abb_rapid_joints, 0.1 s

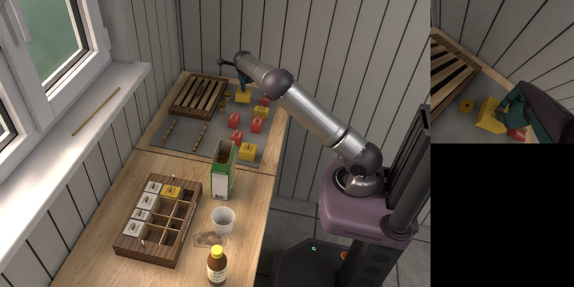R joints 13 59 -49 66 15 43 48, 535 -470 89, 0 0 -100, -3 -100 0, 0, tips 14 37 124, 16 53 126, 6 44 70, -10 40 62, -21 39 56. Torso joints 681. Base. Camera 284 886 1052, 20 -70 -69, -96 -27 -1
MoveAbsJ [13.1,59.2,-49.0,66.0,15.2,43.0,47.5], vmax, fine, tool0;
g_MoveTo 0.0;
Set_thumb [14.5,36.8,124.4];
Set_index [16.4,52.6,125.9];
Set_middle [6.5,43.7,70.2];
Set_ring [-9.7,39.8,62.2];
Set_little [-20.7,39.3,56.4];
Set_torso [680.9];
Set_base [0.0,0.0,0.0];

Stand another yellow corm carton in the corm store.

MoveAbsJ [13.1,56.3,-49.8,64.4,14.2,46.8,46.5], vmax, fine, tool0;
Set_thumb [15.8,49.1,120.6];
Set_index [18.3,40.5,121.7];
Set_middle [6.5,43.7,67.2];
Set_ring [-9.7,39.8,59.2];
Set_little [-19.9,39.3,54.4];
Set_base [0.0,-0.1,0.0];
